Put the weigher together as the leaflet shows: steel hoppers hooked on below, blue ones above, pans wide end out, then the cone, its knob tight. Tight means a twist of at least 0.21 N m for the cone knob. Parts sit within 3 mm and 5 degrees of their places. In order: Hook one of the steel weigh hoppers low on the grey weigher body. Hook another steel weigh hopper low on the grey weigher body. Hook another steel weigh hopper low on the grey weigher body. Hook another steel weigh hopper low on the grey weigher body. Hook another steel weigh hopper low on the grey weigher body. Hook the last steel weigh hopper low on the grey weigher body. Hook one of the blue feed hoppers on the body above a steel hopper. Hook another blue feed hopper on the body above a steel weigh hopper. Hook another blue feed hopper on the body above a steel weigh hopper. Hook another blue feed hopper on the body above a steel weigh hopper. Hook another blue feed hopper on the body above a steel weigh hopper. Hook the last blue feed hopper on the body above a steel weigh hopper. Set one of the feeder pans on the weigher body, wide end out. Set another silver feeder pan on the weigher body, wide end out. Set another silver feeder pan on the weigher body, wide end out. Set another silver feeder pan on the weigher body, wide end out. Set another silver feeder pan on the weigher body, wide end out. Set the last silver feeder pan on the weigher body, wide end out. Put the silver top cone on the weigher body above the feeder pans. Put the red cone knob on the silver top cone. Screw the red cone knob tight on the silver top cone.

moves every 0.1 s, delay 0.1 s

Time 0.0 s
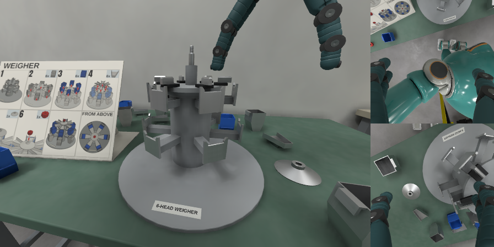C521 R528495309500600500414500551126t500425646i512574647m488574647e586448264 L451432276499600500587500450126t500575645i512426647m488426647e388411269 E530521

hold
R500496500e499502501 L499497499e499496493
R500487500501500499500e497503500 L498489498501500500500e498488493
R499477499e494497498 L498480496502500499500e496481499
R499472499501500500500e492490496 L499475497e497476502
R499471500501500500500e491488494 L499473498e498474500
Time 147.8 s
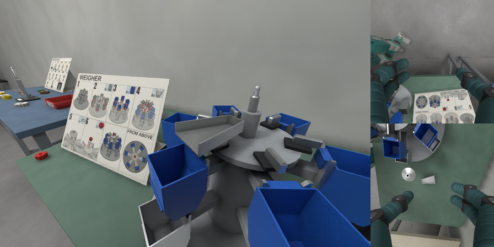C526 R579482307500600500534500594060t500461646i512538646m488538646e630439254 L384481245501600500418501557075t500547645i512455647m488455647e372442175 E482526

B502515466
B503517459
B503519454
B504522449
B505524443
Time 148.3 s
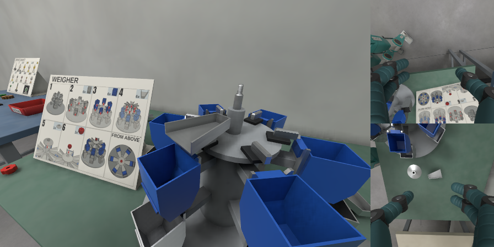C526 R579482307500600500534500594060t500461646i512538646m488538646e630439252 L384481245501600500418501557075t500547645i512455647m488455647e370442177 E482526

B505526437
B505528432
B506530428
B506531426
B507533423
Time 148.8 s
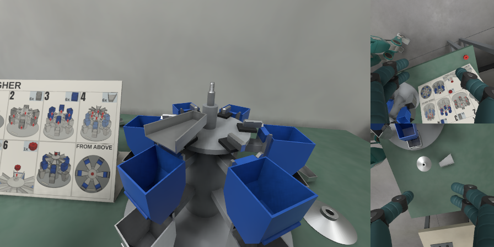C526 R579482307500600500534500594060t500461646i512538646m488538646e630439251 L384481245501600500418501557075t500547645i512455647m488455647e370442178 E482526

B507534420
B507534419
B507534417
B507535417
R500500501 B507535417
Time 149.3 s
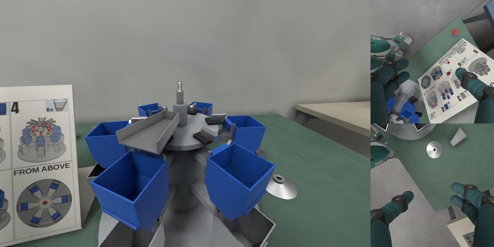C526 R579482307500600500534500594060t500461646i512538646m488538646e630439251 L384481245501600500418501557075t500547645i512455647m488455647e369442178 E482526

B508534418
B508534419
B507533422
B506531424
B506530426
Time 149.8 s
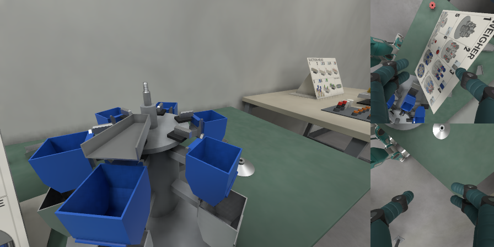C526 R579482307500600500534500594060t500461646i512538646m488538646e630439251 L384481245501600500418501557075t500547645i512455647m488455647e370442178 E482526

B506529431
B505528435
B505526440
B504523445
B504520451
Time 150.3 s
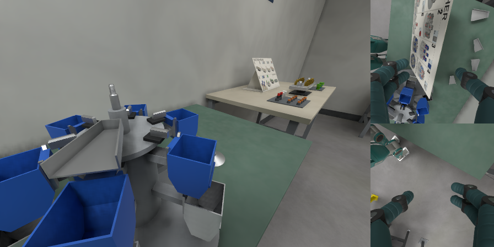C526 R579481307500600500534500594060t500461646i512538646m488538646e630439253 L384481245501600500418501557075t500547645i512455647m488455647e371442177 E482526

B503518456
B502516463
B502513469
B502510476
B501507483
